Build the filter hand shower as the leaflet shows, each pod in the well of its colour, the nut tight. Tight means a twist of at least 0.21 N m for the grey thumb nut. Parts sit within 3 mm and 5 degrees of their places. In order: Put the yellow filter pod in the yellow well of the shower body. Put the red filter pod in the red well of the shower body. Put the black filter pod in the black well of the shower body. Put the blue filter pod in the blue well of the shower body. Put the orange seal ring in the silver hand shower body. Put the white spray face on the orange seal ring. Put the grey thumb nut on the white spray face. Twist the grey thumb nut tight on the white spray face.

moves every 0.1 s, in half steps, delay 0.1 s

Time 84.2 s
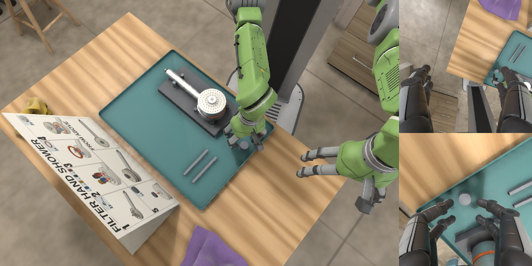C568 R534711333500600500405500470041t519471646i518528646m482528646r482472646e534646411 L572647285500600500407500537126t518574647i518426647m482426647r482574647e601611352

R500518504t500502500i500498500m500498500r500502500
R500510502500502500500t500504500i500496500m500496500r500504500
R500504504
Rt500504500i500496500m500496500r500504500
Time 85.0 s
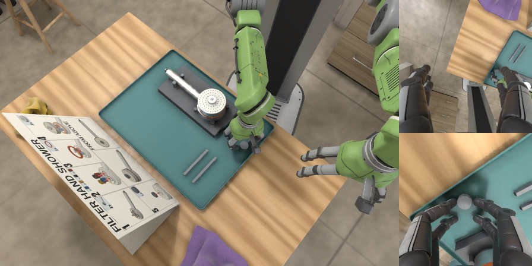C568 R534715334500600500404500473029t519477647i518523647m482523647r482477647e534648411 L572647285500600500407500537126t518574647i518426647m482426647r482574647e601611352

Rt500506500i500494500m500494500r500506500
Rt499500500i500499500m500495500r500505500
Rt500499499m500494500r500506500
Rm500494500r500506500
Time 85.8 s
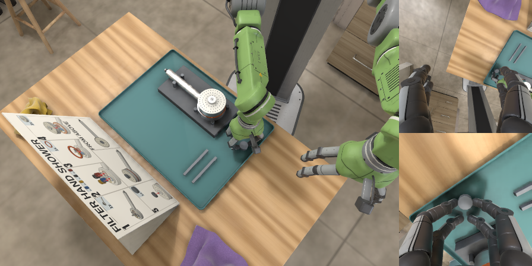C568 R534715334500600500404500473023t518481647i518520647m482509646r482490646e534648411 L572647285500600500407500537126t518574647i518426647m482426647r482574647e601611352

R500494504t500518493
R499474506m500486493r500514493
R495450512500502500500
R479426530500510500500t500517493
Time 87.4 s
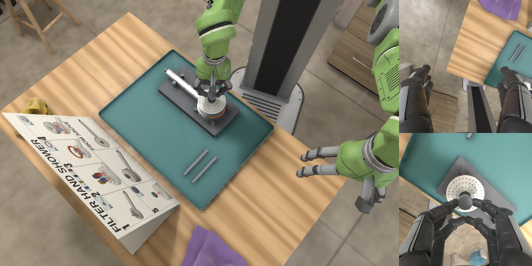C568 R511690365500600500400500503021t518482647i518519647m482505643r482494643e531643438 L572647285500600500407500537126t518574647i518426647m482426647r482574647e601611352

R502500502
hold
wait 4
R500502502
R502506500
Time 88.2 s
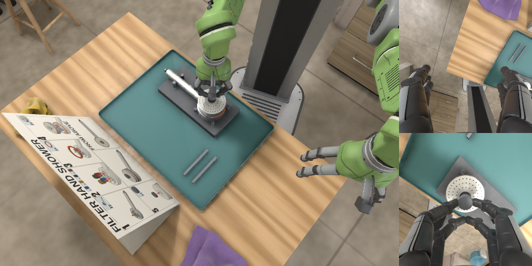C568 R511690365500600500400500503021t518482647i518519647m482505643r482494643e531643438 L572647285500600500407500537126t518574647i518426647m482426647r482574647e601611352

R502508498
R500508498
R498506500
R498504502
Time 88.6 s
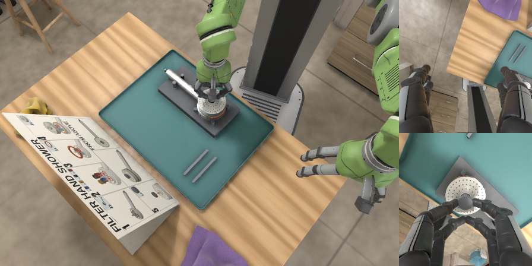C568 R511692365500600500400500503021t518482647i518519647m482505643r482494643e531644438 L572647285500600500407500537126t518574647i518426647m482426647r482574647e601611352

R500504502
R500504502
R500498502
hold
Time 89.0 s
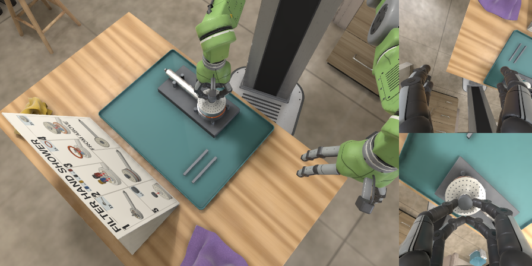C568 R511692365500600500400500503021t518481647i518519647m482505643r482494643e531645438 L572647285500600500407500537126t518574647i518426647m482426647r482574647e601611352

hold
hold
hold
hold
R504500502500528500500
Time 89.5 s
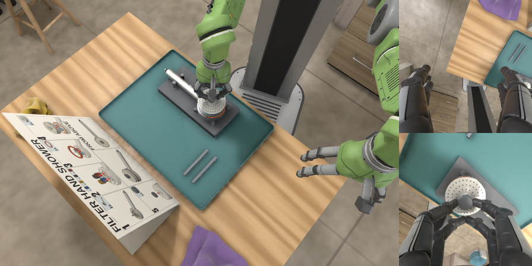C568 R511692365500600500400500503021t518481647i518519647m482505643r482494643e531645438 L572647285500600500407500537126t518574647i518426647m482426647r482574647e601611352

R508502501500558500500
R512502499500588500500
R513502493498608500500
R513502489500618500500
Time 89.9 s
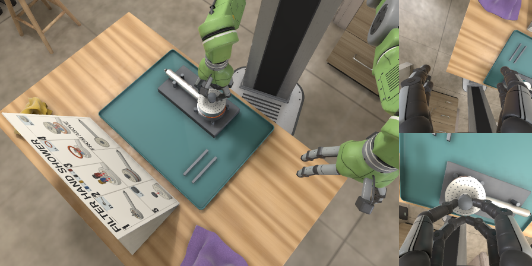C568 R513692364500600500413500549021t518481647i518518647m482505643r482494643e531647437 L572647285500600500407500537126t518574647i518426647m482426647r482574647e601611352

R511502487500620500500
R507502485500620500500
R503502484500620500500
R498502484500620498500e494510475
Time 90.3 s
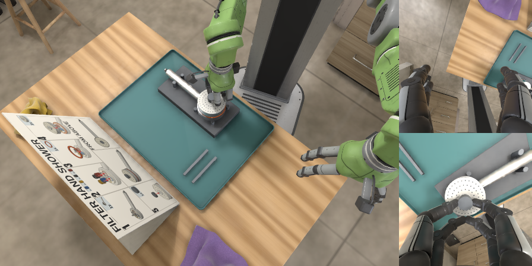C568 R515693361500600500471500596021t518482646i518518647m482505643r482494643e531651434 L572647285500600500407500537126t518574647i518426647m482426647r482574647e600611352

R494502483500620498500e494502479
R491502485500620500500e494500479
R487502487500620500500e494502481
R483502488500618500500e494500483
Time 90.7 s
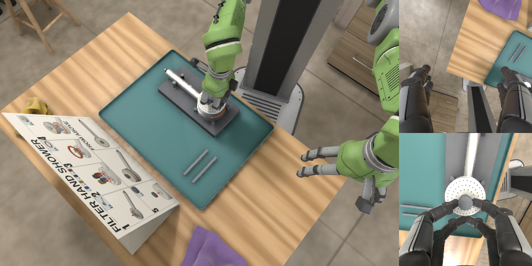C568 R514693357500600500555500583021t518482646i518519647m482505643r482494643e530653430 L572647285500600500407500537126t518574647i518426647m482426647r482574647e601611352

R481502492500618500500
R480500498500618500500e493504489
R480500502498620500500e494500495
R479500506498620500500e494498499
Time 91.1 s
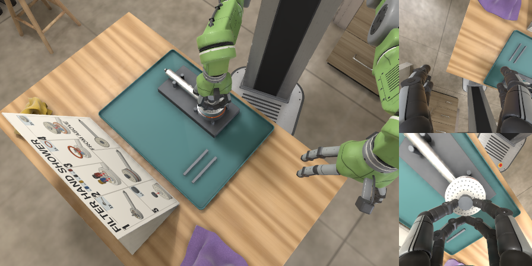C568 R510693355500600500600500500021t518482646i518519647m482505643r482494643e529653427 L572647285500600500407500537126t518574647i518426647m482426647r482574647e601611352

R481498510500620500500e496500502
R483498514500620500500e496502504
R486498519500618500500e499500508
R492498521500618500500e501500510
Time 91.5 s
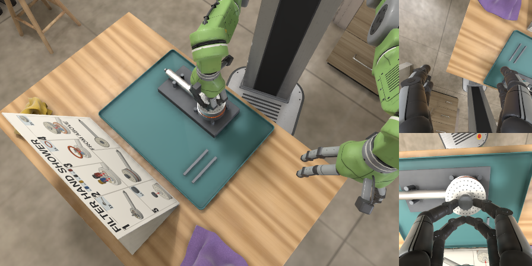C568 R506693357500600500564500423021t518482646i518519647m482505643r482494643e528653428 L572648285500600500407500537126t518574647i518426647m482426647r482574647e601611352

R494498522500620500500e503500512
R498500522500620500500e503500512
R502500520500618500500e505500513
R506500519500618500500e505504511
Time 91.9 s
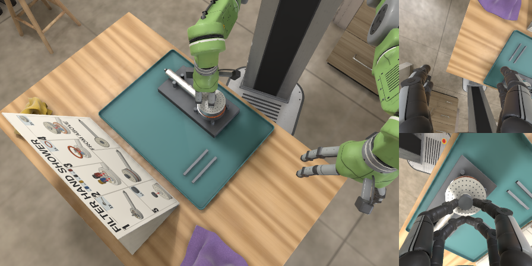C568 R506693361500600500482500402021t518482646i518519647m482505643r482494643e528653431 L572647285500600500407500537126t518574647i518426647m482426647r482574647e601611352

R508500517500616500500e503508510
R511500513500600500500
R509500509500576500500t500513495i501481493m500489495r500511495
R504500504500540500500t500504498i500493498m500496498r500504498
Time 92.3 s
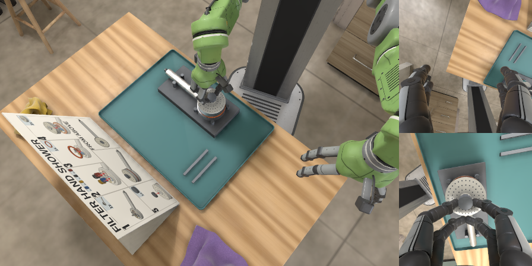C568 R508693364500600500419500442021t518482646i518519647m482505643r482494643e530655434 L572647285500600500407500537126t518574647i518426647m482426647r482574647e601611352

Rt500499500i500501500m500501500r500499500
R500500500t500499500m500501500r500499500
Rt500499500i500502500m500502500r500498500
R500500502500498500500t500499500i500503500m500502500r500498500
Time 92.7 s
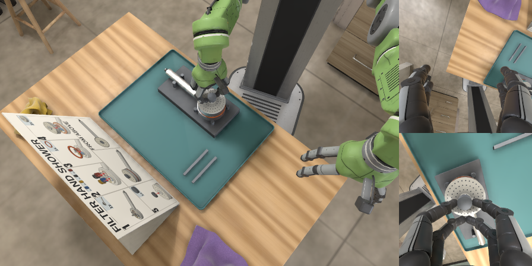C568 R508693364500600500413500451025t518479647i518520647m482507644r482493644e530656434 L572647285500600500407500537126t518574647i518426647m482426647r482574647e601611352

R500500502500494500500t500495500i500506500m500508501r500492501
R498500500500474500500t500492500i500507500m500515502r500485502
R496498498500448500500i500504500m500515502r500485502
R493496493500418500500t500498500m500512502r500489502
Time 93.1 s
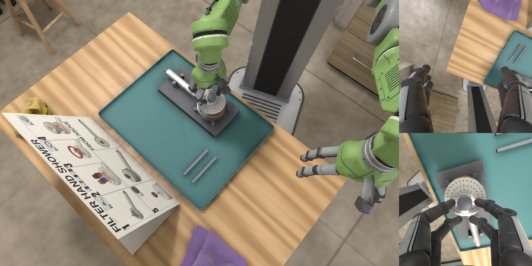C568 R508693364500600500420500440037t518473647i518526647m482517645r482483645e530656434 L572647285500600500407500537126t518574647i518426647m482426647r482574647e601611352

R493498489500394500500t500502500r500494501
R493498485500384500500
R498498484500382500500
R500498482498380500500m500501500r500499500
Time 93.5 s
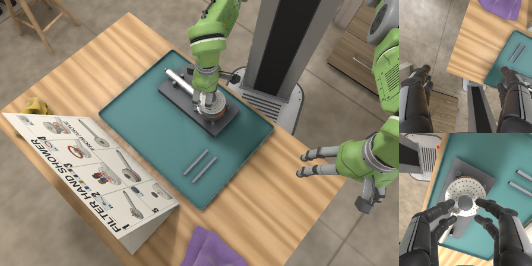C568 R506693361500600500484500401037t518473647i518527647m482525647r482475646e529652432 L572647285500600500407500537126t518574647i518426647m482426647r482574647e601611352

R503498484498380500500
R507498487500382500500
R513498489500382502500
R515498489498384500500
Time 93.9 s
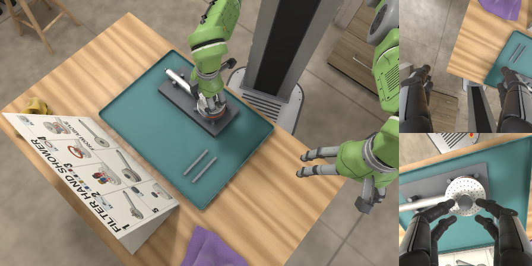C568 R506693357500600501565500424037t518473647i518527647m482526647r482474646e528648429 L572647285500600500407500537126t518574647i518426647m482426647r482574647e601611352

R517498494498382500500
R518498496500382500500
R520498500500382500500
R520498504500382500500
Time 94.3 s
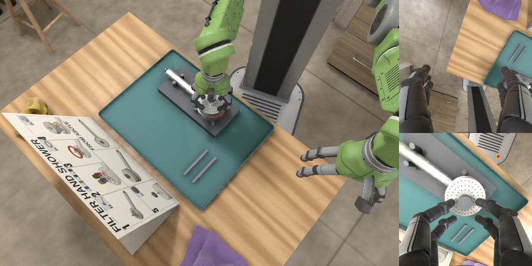C568 R510693355500600500600500501037t518473647i518527647m482526647r482474646e529644429 L572647285500600500407500537126t518574647i518426647m482426647r482574647e601611352

R517498510500384500500
R515500513500382500500e505502511 Le498498498
R513500515498382500500e505508513
R508498517498382500500e503506512
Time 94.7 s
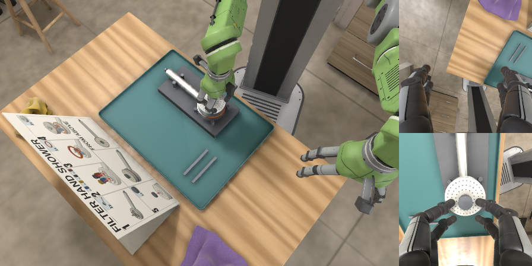C568 R514693357500600500564500577037t518473647i518527647m482526647r482474646e530642431 L572648285500600500407500537126t518574647i518426647m482426647r482574647e601611352

R504496518500382500500e505502515
R502500522500382500500
R500500520500382500500
R496500522500382500500
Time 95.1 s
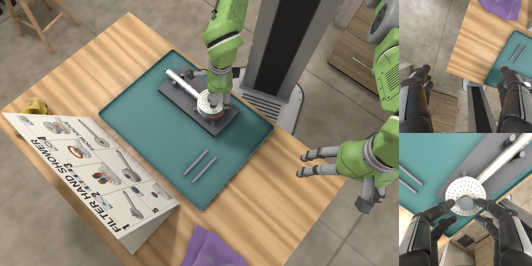C568 R515693360500600500483500599037t518473647i518527647m482526647r482474646e531642435 L572647285500600500407500537126t518574647i518426647m482426647r482574647e601611352

R492498519500380500500
R486498517500382502500
R485498511500386502500
R485498507500404500500
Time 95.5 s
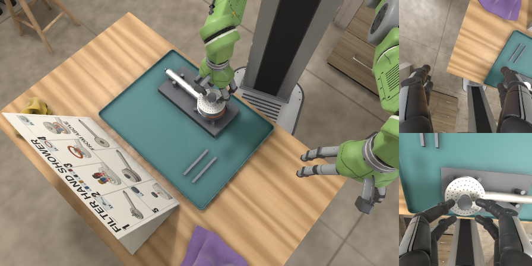C568 R513693364500600500414500551037t518473647i518527647m482526647r482474646e532639439 L572647285500600500407500537126t518574647i518426647m482426647r482574647e601611352

R488498503500426500500
R494498503500458500500
R498498504500484500500
hold
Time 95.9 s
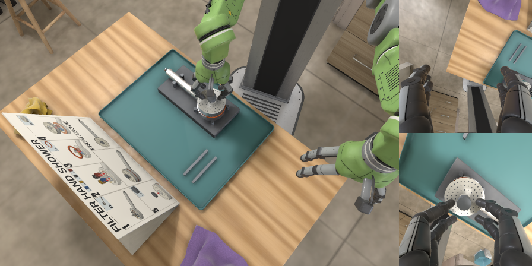C568 R510692364500600500400500508037t518473647i518527647m482526647r482474646e531638439 L572647285500600500407500537126t518574647i518426647m482426647r482574647e601611352

R502498502
hold
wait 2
R502500500500494500500t500506500i500494500m500495500r500505500e499506494
R502502500500490500500t500511500i500489500m500489500r500511500
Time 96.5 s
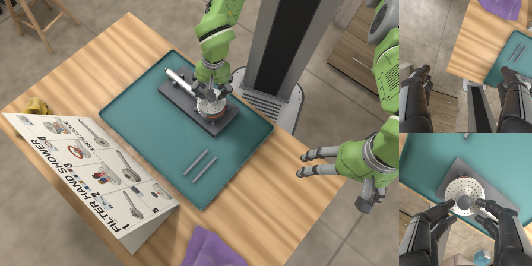C568 R511692364500600500400500508037t518473647i518527647m482526647r482474646e531638439 L572647285500600500407500537126t518574647i518426647m482426647r482574647e601611352

R502502502500492500500t500504499i500493498m500494499r500506499
R502500502500500500500t500502500i500498500m500499500r500501500
R506500503500526500500m500497500r500503500
R510500499500556500500t500506498i500492498m500493498r500506498
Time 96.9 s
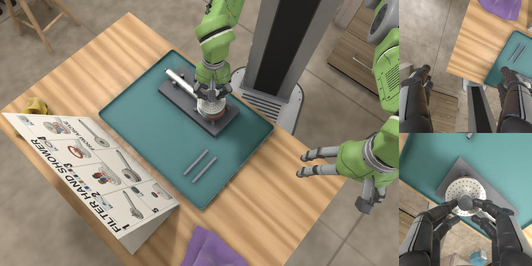C568 R511693364500600500400500504025t518479647i518521646m482519646r482481646e531639438 L572647285500600500407500537126t518574647i518426647m482426647r482574647e601611352

R514500497500586500500t500512496i500483494m500484495r500515495
R517498494500608500500t500517493i500475489m500479490r500521491
R517498492500618500500m500484493
R513498489500620500500t500516493i500474489m500489495
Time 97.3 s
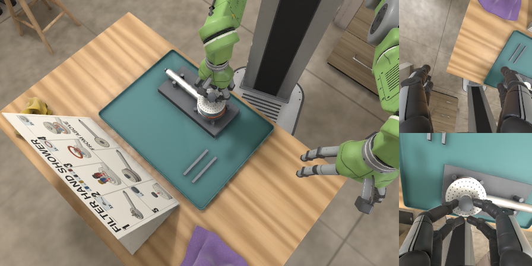C568 R513693363500600500418500558022t518482646i518520646m482506642r482493642e532643437 L572647285500600500407500537126t518574647i518426647m482426647r482574647e601611352

R509496487500620500500t500516494m500490496r500510496
R505496484500618500500
R502498484500620500500i500475490
R499498486500620500500
